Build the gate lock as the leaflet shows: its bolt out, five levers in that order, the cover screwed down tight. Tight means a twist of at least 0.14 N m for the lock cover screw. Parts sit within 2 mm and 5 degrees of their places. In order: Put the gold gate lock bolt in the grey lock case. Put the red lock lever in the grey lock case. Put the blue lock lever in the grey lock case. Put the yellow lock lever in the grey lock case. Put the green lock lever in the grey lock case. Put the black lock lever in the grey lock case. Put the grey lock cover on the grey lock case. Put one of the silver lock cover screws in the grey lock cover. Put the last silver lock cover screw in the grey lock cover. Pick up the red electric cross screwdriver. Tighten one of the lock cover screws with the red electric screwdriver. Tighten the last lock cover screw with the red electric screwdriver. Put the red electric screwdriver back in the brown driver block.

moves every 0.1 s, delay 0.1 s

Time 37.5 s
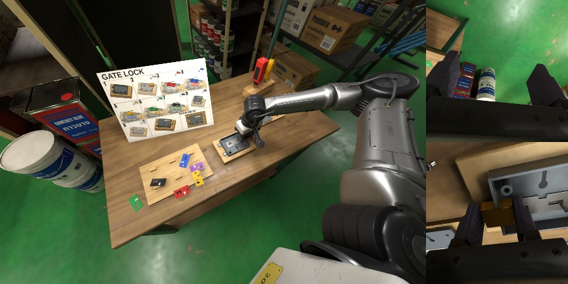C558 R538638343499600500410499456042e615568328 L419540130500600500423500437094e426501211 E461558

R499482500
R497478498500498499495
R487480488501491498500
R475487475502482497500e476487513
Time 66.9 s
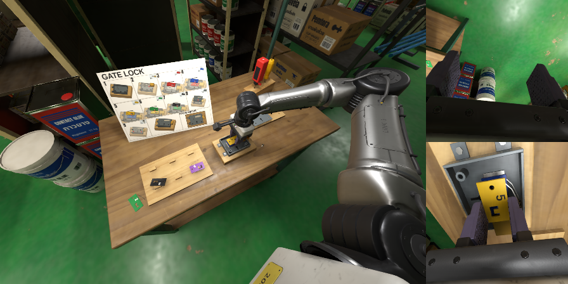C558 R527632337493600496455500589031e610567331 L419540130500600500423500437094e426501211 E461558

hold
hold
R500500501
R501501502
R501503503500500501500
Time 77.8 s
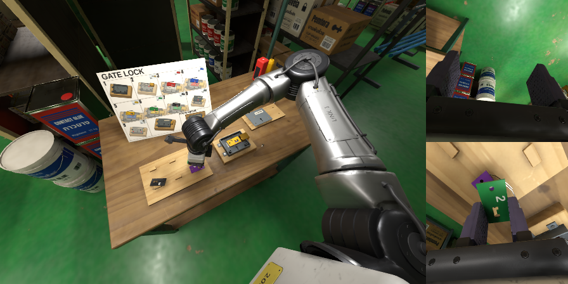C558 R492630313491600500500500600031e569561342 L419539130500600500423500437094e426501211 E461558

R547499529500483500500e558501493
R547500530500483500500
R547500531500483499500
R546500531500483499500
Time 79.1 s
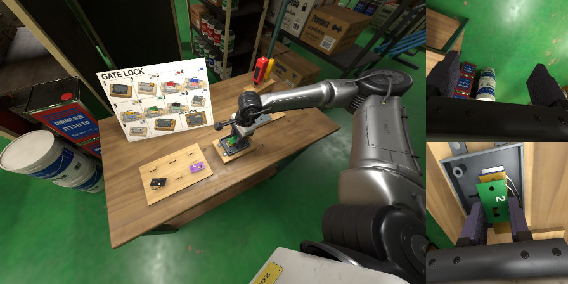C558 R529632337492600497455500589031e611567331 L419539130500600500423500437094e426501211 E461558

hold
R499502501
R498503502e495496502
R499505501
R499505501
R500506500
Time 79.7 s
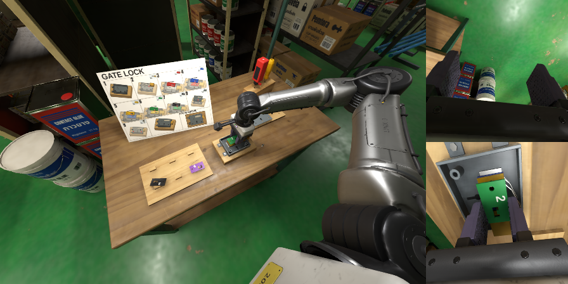C558 R528634338492600496455500589031e610566331 L419540130500600500423500437094e426501211 E461558

R500500500
hold
hold
hold
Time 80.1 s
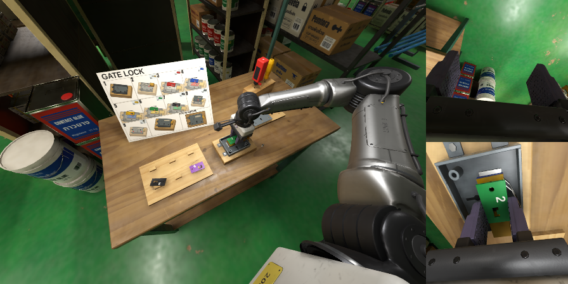C558 R528634338492600496455500589031e610566331 L419539130500600500423500437094e426501211 E461558

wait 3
R500499500
R500498500500500499500
R499497499500500498500
R499498498501500497500
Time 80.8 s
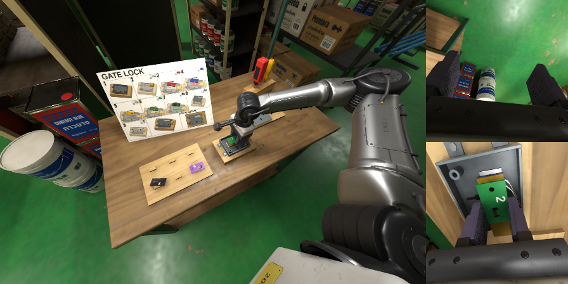C558 R528633337494600497455500589031e609566331 L419539130500600500423500437094e426501211 E461558

R499500499
R499502500
R500504500
R500504500
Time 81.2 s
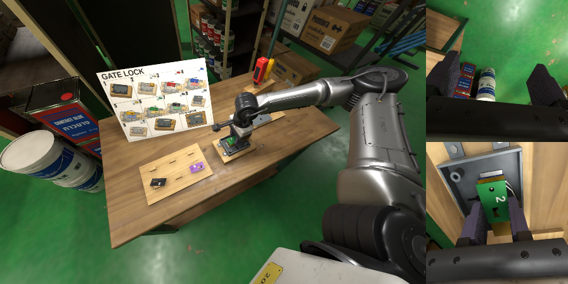C558 R528634337495600497455500589031e608566332 L419539130500600500423500437094e426501211 E461558

R500504501
R500505501
R500505501
R500503500
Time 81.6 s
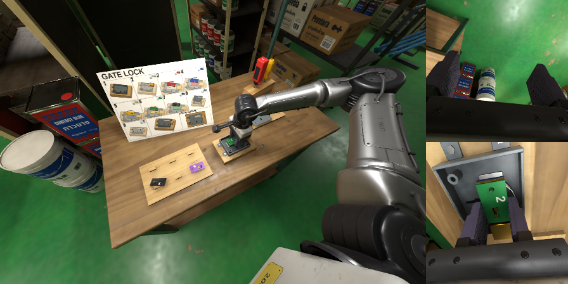C558 R528636337496600497455500589031e608567332 L419539130500600500423500437094e426501211 E461558

hold
hold
R500500500500500500514
R500500500500500500506
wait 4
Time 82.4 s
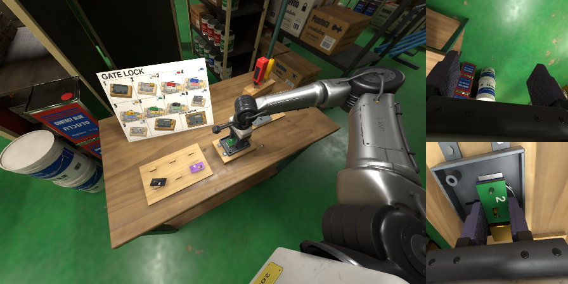C558 R528636337495600497455500589033e608567332 L419539130500600500423500437094e426501211 E461558

hold
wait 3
R500495500
R500489500
R499483499
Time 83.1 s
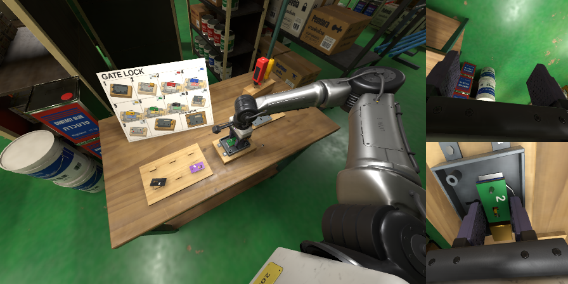C558 R528635337495600497455500589037e608566332 L419539130500600500423500437094e426501211 E461558

R496481497500501499500
R482485490500503497500
R466493483499505496500e460486516
R456499478498507495500
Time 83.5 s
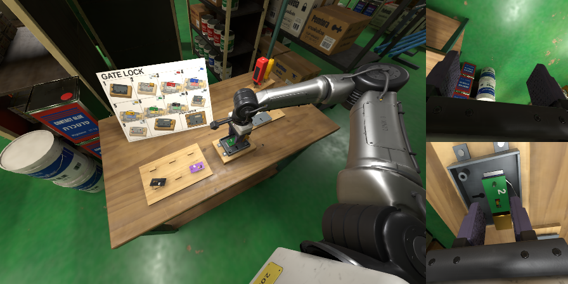C558 R522628334498600497458501591037e600562335 L419540130500600500423500437094e426501211 E461558

R454500476498508494500
R453500474498508494500
R451500475498508494500
R450500476498508494500e435495504
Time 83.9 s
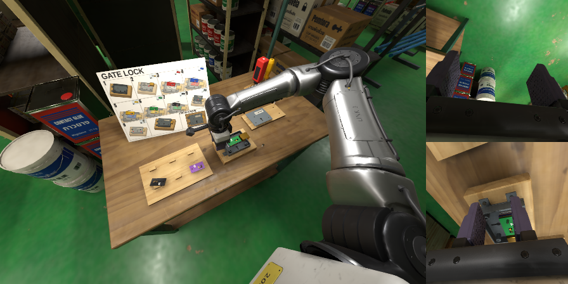C558 R503628324506600494469507595037e573559341 L419539130500600500423500437094e426501211 E461558

R450500475499508494500e435496499
R452501474499508494500e437497494
R454501474498508494500
R453500474498508495500
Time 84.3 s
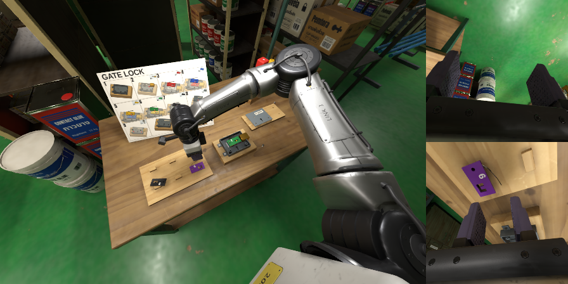C558 R481628313515598491482512598037e546558339 L419539130500600500423500437094e426501211 E461558

R452500474498508495500
R453500475499507494500
R453500476499507494500
R453502476498508494500
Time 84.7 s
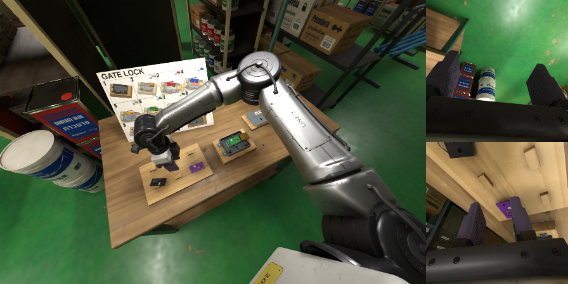C558 R461628302523596486494515599037e522561331 L419539130500600500423500437094e426501211 E461558

R456505477498507495500
R472517482499505497500
R489527489e483514489
R501526496
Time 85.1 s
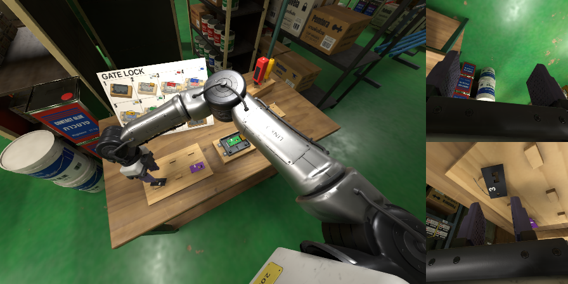C558 R446633293528594482504518598037e508567322 L419539130500600500423500437094e426501211 E461558

R504516499
R503508500
hold
hold
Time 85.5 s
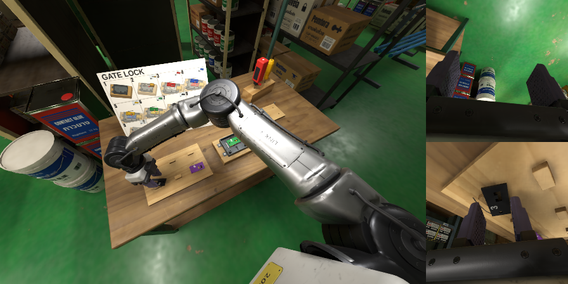C558 R446639293527594482504518598037e508569322 L419540130500600500423500437094e426501211 E461558

R502502501500500501500
R504505502499500502500
R504507502498500502500
R504507501498499502500
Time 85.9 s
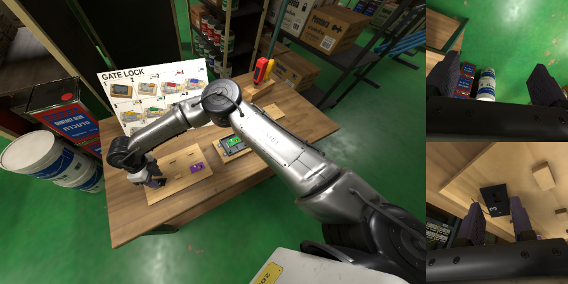C558 R447640293526595481504518598037e509570323 L419540130500600500423500437094e426501211 E461558

R503506499
R502506499
hold
R500502500500500500481
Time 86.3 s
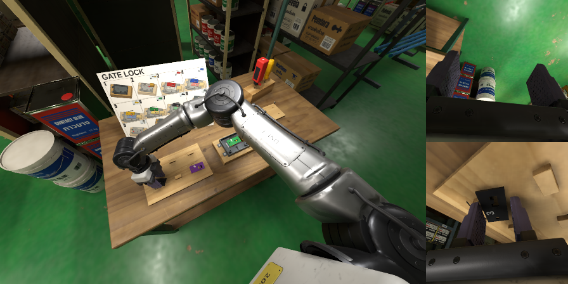C558 R448643293524595480503520598036e511572324 L419540130500600500423500437094e426501211 E461558

hold
hold
hold
hold
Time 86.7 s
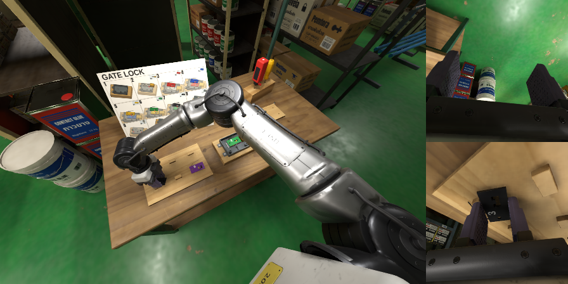C558 R448643293524595480503520598031e511572324 L419540130500600500423500437094e426501211 E461558

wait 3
R501496499
R501488499
R502476502500502500500
R505469505501504500500
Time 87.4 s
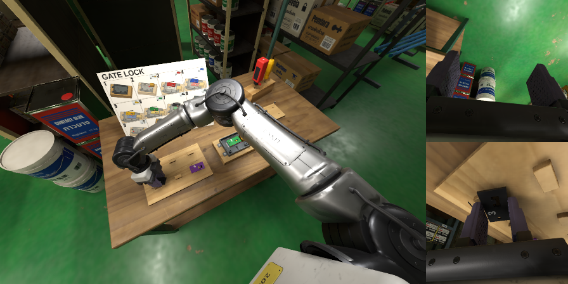C558 R449639293524595480503520598031e512569325 L419540130500600500423500437094e426501211 E461558

R513473508501512499500
R522483511502521499500
R531492516502530499500
R536497520503537499500
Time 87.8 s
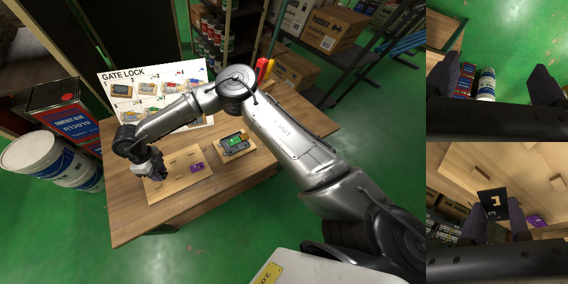C558 R456630297520595477526517595031e524562332 L419540130500600500423500437094e426501211 E461558

R539501521503541499500e550487519
R540502520504542499500
R540502521504542499500
R539501523504541499500
